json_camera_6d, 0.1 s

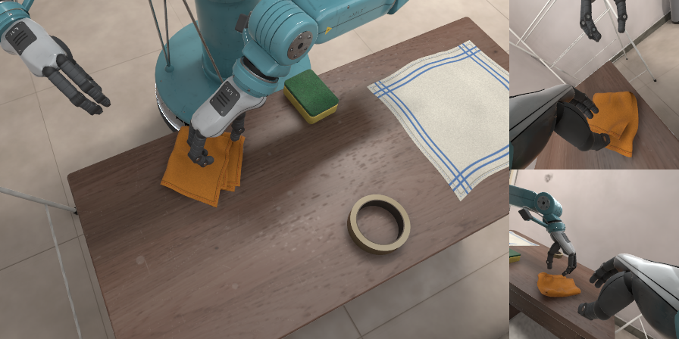R -246 -117 597, 52 52 68, 44 52 -73, 44, tips 15 17 125, 21 76 125, 4 76 125. L -57 -42 635, -1 46 89, 79 -54 28, 44, tips 15 -17 124, 21 -76 125, 4 -76 125. Camera 1099, 0 -46 -89
{"right": {"position": [-0.246, -0.117, 0.597], "rotation": [0.734, -0.678, -0.037, 0.441, 0.517, -0.734], "gripper": 0.044, "thumb": [0.015, 0.017, 0.125], "index": [0.021, 0.076, 0.125], "middle": [0.004, 0.076, 0.125]}, "left": {"position": [-0.057, -0.042, 0.635], "rotation": [-0.608, -0.706, 0.363, 0.794, -0.538, 0.285], "gripper": 0.044, "thumb": [0.015, -0.017, 0.124], "index": [0.021, -0.076, 0.125], "middle": [0.004, -0.076, 0.125]}}

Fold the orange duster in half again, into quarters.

{"right": {"position": [-0.246, -0.117, 0.597], "rotation": [0.734, -0.678, -0.036, 0.441, 0.517, -0.734], "gripper": 0.044, "thumb": [0.015, 0.017, 0.125], "index": [0.021, 0.076, 0.125], "middle": [0.004, 0.076, 0.125]}, "left": {"position": [-0.055, -0.047, 0.638], "rotation": [-0.732, -0.607, 0.310, 0.682, -0.647, 0.342], "gripper": 0.044, "thumb": [0.015, -0.017, 0.124], "index": [0.021, -0.076, 0.125], "middle": [0.004, -0.075, 0.125]}}
